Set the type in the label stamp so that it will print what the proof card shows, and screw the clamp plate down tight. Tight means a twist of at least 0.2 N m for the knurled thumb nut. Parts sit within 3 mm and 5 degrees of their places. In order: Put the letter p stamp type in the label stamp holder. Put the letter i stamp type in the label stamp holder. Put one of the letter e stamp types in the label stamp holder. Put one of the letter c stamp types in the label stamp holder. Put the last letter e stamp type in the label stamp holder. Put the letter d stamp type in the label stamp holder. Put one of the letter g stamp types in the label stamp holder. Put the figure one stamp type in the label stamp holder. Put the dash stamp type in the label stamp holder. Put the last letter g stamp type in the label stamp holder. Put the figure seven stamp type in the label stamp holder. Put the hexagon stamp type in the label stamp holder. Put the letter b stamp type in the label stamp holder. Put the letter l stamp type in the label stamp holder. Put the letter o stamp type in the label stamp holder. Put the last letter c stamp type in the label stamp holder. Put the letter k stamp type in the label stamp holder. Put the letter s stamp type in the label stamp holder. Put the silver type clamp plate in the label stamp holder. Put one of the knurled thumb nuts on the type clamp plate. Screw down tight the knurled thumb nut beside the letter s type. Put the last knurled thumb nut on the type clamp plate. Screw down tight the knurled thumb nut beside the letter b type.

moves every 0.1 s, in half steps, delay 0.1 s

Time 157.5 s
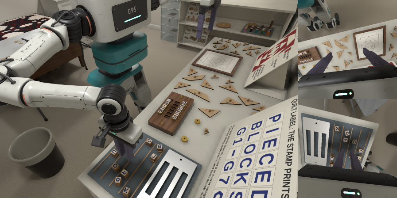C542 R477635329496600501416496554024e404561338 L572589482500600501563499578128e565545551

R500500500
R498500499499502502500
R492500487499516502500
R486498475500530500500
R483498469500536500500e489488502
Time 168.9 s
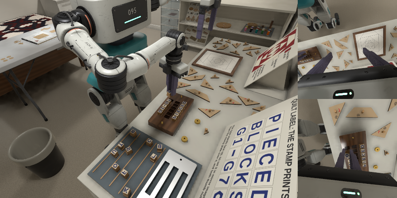C542 R526633408504600498563496422018e475565353 L572589482500600501563499578128e565545551

R505500511500464500500
R503504507500472500500
R503508502500480500500
R502512501500490500500
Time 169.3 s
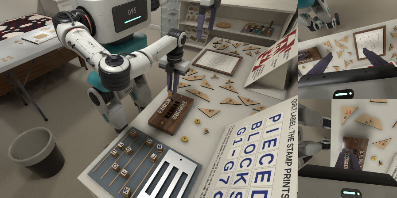C542 R527634411504600499582496443018e477565355 L572589482500600501563499578128e565545551

R500516500
R498520499
R498522499
R500520500
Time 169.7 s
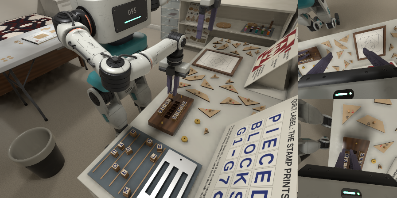C542 R527637411504600499584496445018e477566355 L572589482500600501563499578128e565545551

R501518498
R501514498
R500510500
hold
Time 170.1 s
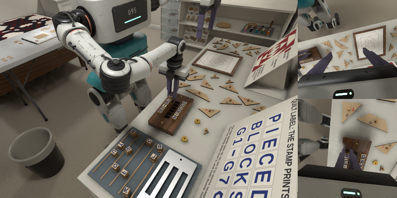C542 R527641410504600499584496445018e476568355 L572589482500600501563499578128e565545551

hold
hold
R500500500500498500500
hold
R500504500
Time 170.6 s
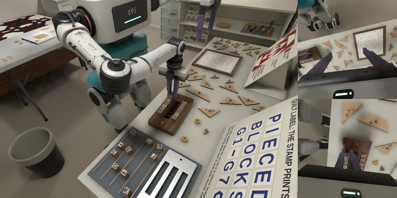C542 R527641410504600499584496446018e476569355 L572589482500600501563499578128e565545551

R500506500
R500506500
hold
hold
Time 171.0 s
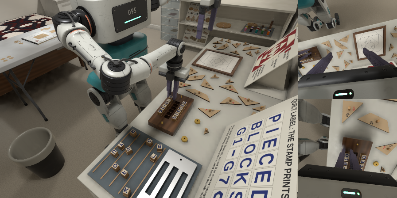C542 R527642410504600499584496446018e476569355 L572589482500600501563499578128e565545551

hold
R499502502
R499504502
R500506500
hold
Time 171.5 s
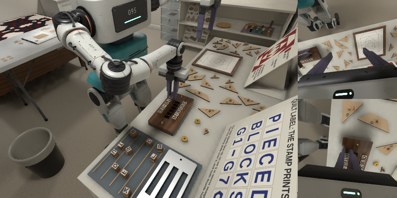C542 R527643411504600499584496446018e476569355 L572589482500600501563499578128e565545551

R500502500
hold
hold
R500500500500500500514
R500500500500500500506
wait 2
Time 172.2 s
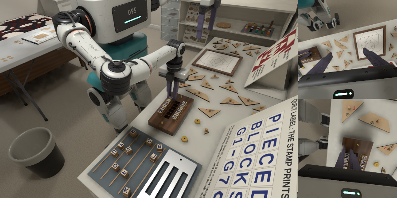C542 R527644411504600499584496446018e476570355 L572589482500600501563499578128e565545551

hold
hold
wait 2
R500490500
R500480500
